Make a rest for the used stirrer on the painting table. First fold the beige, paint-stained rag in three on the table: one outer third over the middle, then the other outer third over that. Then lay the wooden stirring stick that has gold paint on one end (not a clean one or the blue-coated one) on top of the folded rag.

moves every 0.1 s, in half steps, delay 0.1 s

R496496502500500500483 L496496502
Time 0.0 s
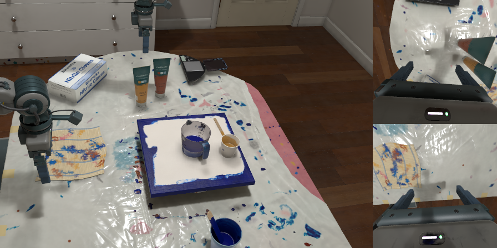C542 R427684406500600500521500402110e343606378 L476683560500600500521500402110e385626567

R503514518
R514542544500500500467
R523568571
R530582587499500498460 L498498501
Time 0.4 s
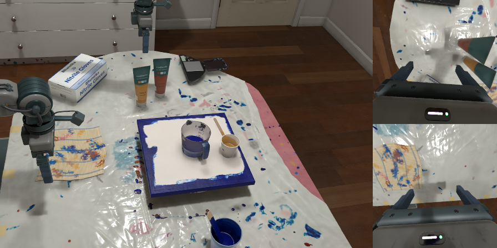C542 R429691412500600500521500402110e343620385 L476683560500600500521500402110e385626567

R532586593499500498460
R531586595499500498460
R524568579
R515542550500500500460
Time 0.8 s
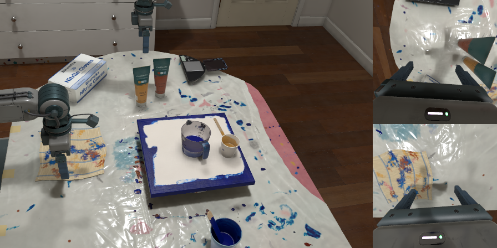C542 R434704426500600500521500402068e345643405 L476683560500600500521500402110e385626567

hold
hold
hold
hold
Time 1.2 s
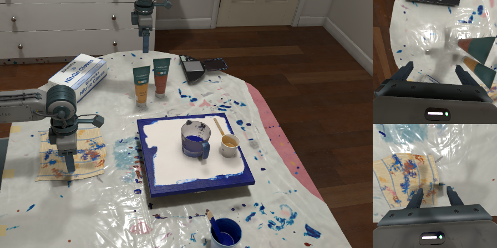C542 R434705428500600500521500402060e346646409 L476683560500600500521500402110e385626567

hold
hold
hold
hold
R496494500
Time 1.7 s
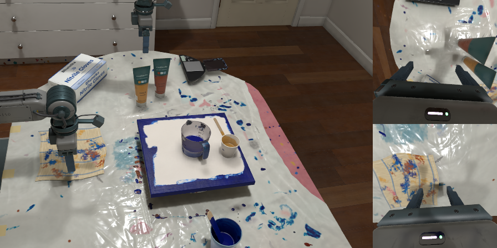C542 R435705428500600500521500402060e346646409 L476683560500600500521500402110e385626567

hold
hold
R496494502
hold
hold
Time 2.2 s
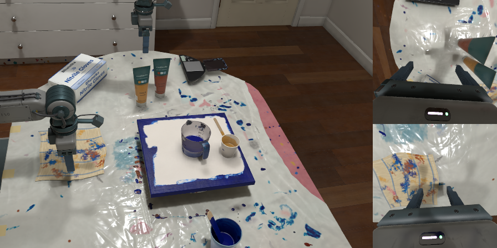C542 R434705428500600500521500402060e345645409 L476683560500600500521500402110e385625567

hold
R494532496499500498481
R490564491497500499468
R486590488
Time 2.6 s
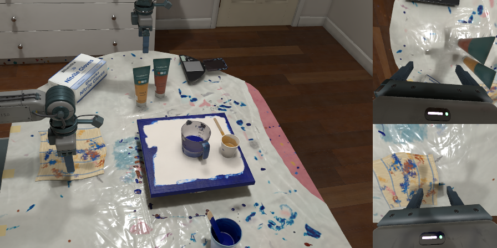C542 R434711427500600500521500402060e345646410 L476683560500600500521500402110e385625567

R489590489
R492574492
R495554498500498500481
R496530502
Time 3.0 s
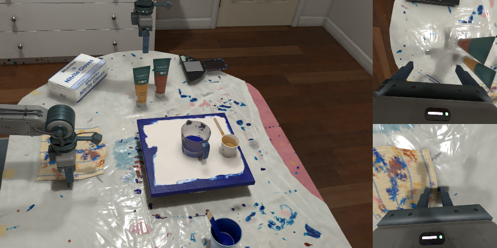C542 R433722425500600500521500402025e344650415 L476683560500600500521500402110e385625567

R497512503500500500493
hold
R496504502500500500491
R496504502500500500491
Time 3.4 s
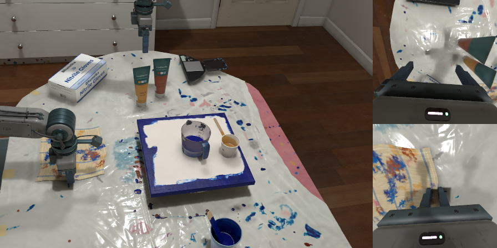C542 R433723426500600500522500402009e344651416 L476683560500600500521500402110e385625567

R496504502500500500497
hold
R496504502
R497504503
hold
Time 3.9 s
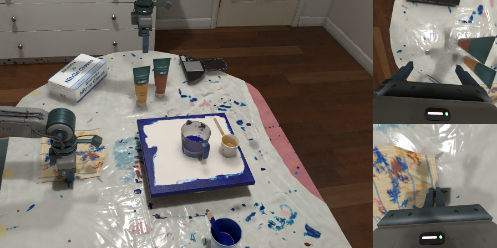C542 R432723426500600500522500402004e344651416 L476683560500600500521500402110e385625567

hold
R496504502500500500495
hold
hold
hold
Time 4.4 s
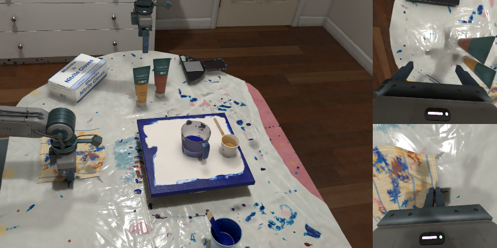C542 R432723426500600500522500402002e344651416 L476683560500600500521500402110e385625567

hold
hold
R497496503483502496500
R496486506468502492500
R494478511455500491500
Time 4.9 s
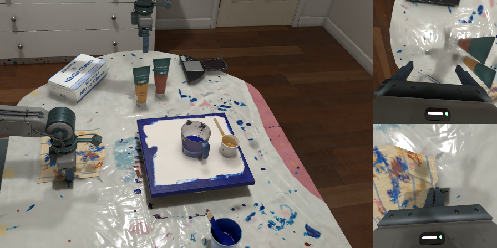C542 R432723427501600494521494402002e343652418 L476683560500600500521500402110e385625567

R494472516450500489500
R492470523448500489500
R492474527447500488500
R491478534448500489500
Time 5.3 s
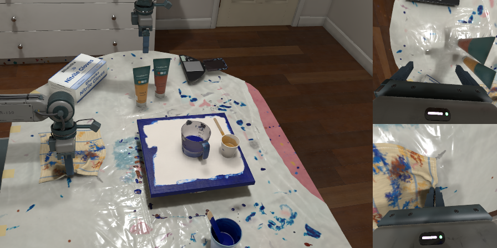C542 R432719430507594467520466408002e339659430 L476683560500600500521500402110e385625567

R489480541450500489500
R489480552451500488500
R485482563457500490500
R483488572466500492500
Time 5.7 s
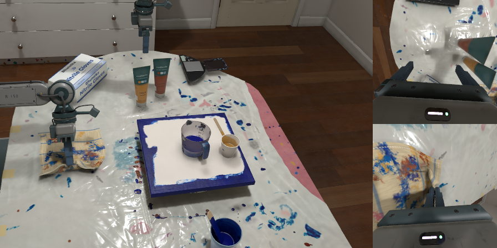C542 R430717437513582444518442420002e334665449 L476683560500600500521500402110e385625567

R481492578
R481498579
R481504578
R484512570
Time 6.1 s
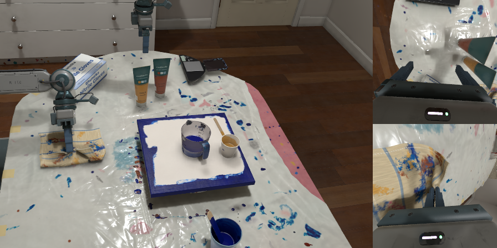C542 R427717451514576437516435425002e331667465 L476683560500600500521500402110e385625567

R486516560500500500516
R491512541
R494506522
hold
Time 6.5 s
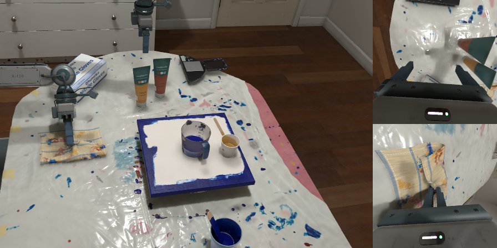C542 R426719457514576437517435425018e330667473 L476683560500600500521500402110e385625567

R497496503502500499500
R494482511514502503500
R491466525531502507505
R491458536542500508500
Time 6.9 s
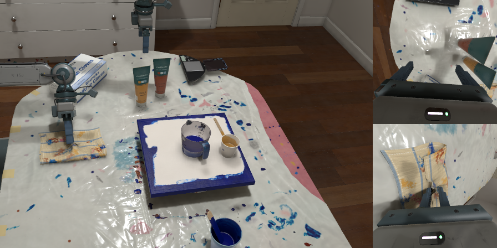C542 R425717459513580442517440422023e330667472 L476683560500600500521500402110e385625567

R489460541548500510500
R489470546548498510500
R487476547549500512503
R489480550550500511500
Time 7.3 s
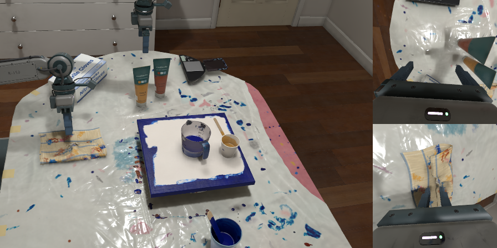C542 R424712466507594468520467408026e331667465 L476683560500600500521500402110e385625567

R488482549550500511500
R487482551550500510500
R487482547548500510500
R491484534534500508500
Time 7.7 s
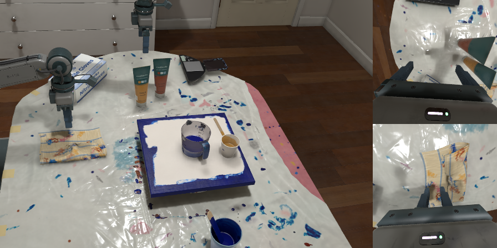C542 R422709474502600494521494402026e333666457 L476683560500600500521500402110e385625567

R493490520
hold
hold
hold
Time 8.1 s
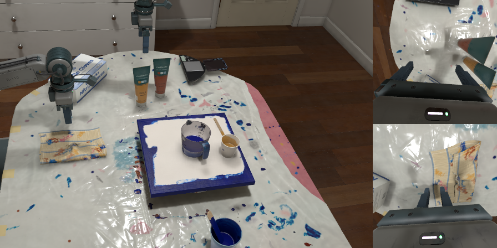C542 R422709475500600499521499402026e334666454 L476683560500600500521500402110e385625567

hold
R496526500502500499500
R496552500
R493570499
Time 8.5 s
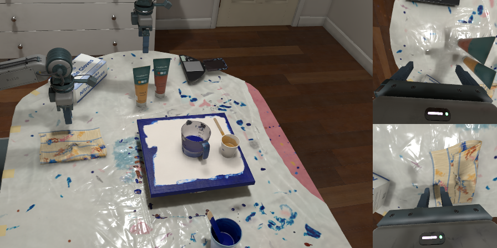C542 R421713475500600500521500402026e334666454 L476683560500600500521500402110e385625567

R494566500
R494554500
R496540502500500500500
R498524501
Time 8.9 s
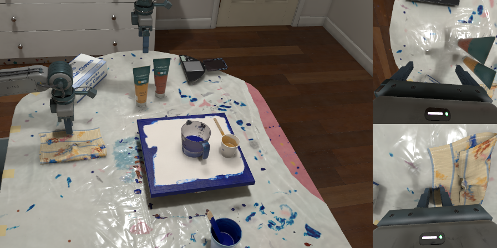C542 R421722475500600500521500402026e332666455 L476683560500600500521500402110e385625567

R498510501500500500492
R499502498
R499500498500500500485
R498500496
